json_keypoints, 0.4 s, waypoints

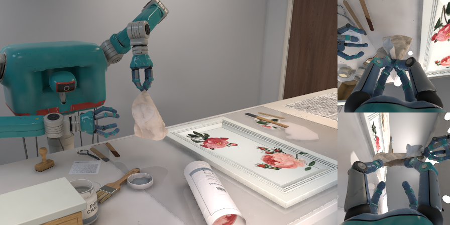R 490 60 143, 30 95 -2, 68 -20 70, 60, tips 0 -37 123, 36 0 123, 0 36 123, -36 0 123. L 505 175 253, 20 -4 -98, -48 86 -14, 0, tips 0 2 119, 3 0 118, 0 -8 121, -6 0 121. Camera 1605 -476 566, -78 54 -30, 57 82 1
{"right": {"points": [453.3, -54.5, 145.6, 462.5, 67.9, 115.3, 516.8, 51.8, 171.2], "thumb": [0.0, -36.6, 123.1], "index": [36.4, 0.0, 122.9], "middle": [0.0, 36.4, 123.2], "ring": [-36.3, 0.0, 122.8]}, "left": {"points": [480.7, 179.9, 370.2, 500.4, 183.3, 251.4, 510.0, 166.0, 254.2], "thumb": [0.0, 2.0, 118.6], "index": [2.8, 0.0, 118.1], "middle": [0.0, -8.0, 120.8], "ring": [-6.2, 0.0, 120.7]}}

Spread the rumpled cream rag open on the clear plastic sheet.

{"right": {"points": [469.8, -56.7, 145.3, 468.6, 66.6, 116.9, 524.0, 54.0, 173.5], "index": [36.7, 0.0, 123.0], "middle": [0.0, 36.8, 123.2], "ring": [-36.6, 0.0, 122.9]}, "left": {"points": [471.6, 179.5, 370.1, 491.2, 183.0, 251.4, 500.8, 165.7, 254.1], "thumb": [0.0, -20.4, 97.9], "index": [-28.5, 0.0, 84.4], "middle": [0.0, 29.8, 81.7], "ring": [29.1, 0.0, 82.0]}}
